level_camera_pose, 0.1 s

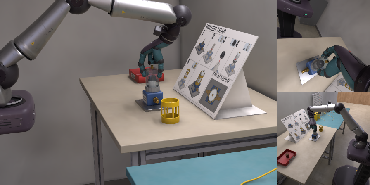R 34 373 1629, 0 100 -1, -81 0 58, 45, tips 15 14 125, 24 74 126, 6 75 125, -10 40 66, -21 40 59. Base. Camera 494, -1 26 96, 100 3 0
R508593657500600499419500558045t500500500i500500500m500500500r500500500l500500500 B500500500

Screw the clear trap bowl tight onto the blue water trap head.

R509593657500600499419500558027t503537489i498483495m499481494r500500498l500500497
